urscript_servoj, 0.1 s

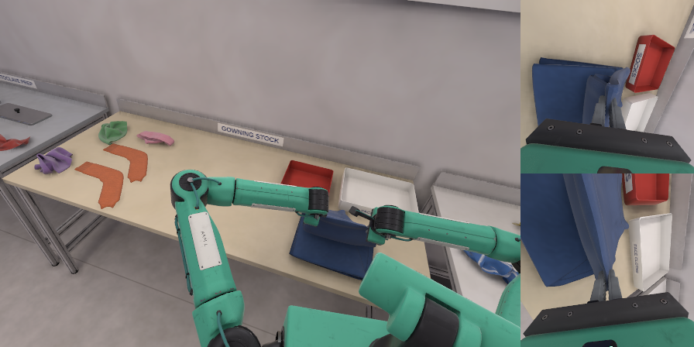R joints 103 39 -94 122 -113 90 4, 571 -137 163, 56 -9 -82, 81 -15 57, 6. L joints 110 32 -102 114 -110 71 167, 608 66 163, 56 -11 -82, 81 -15 57, 8. Torso joints 530. Base. Camera -124 216 901, 78 6 -62, 13 -99 7
servoj([1.8057, 0.6727, -1.6407, 2.1342, -1.9800, 1.5666, 0.0714]) # right
rq_move(242) # right
servoj([1.9134, 0.5596, -1.7859, 1.9957, -1.9175, 1.2438, 2.9205]) # left
rq_move(236) # left
set_torso([0.530])
set_base([0.000, 0.000, 0.0000])

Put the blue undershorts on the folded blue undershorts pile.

servoj([1.7984, 0.6730, -1.6505, 2.1601, -2.0040, 1.5711, 0.0979]) # right
rq_move(245) # right
servoj([1.9163, 0.5652, -1.8027, 2.0221, -1.9428, 1.2342, 2.9505]) # left
rq_move(245) # left
set_base([0.000, 0.000, -0.0003])
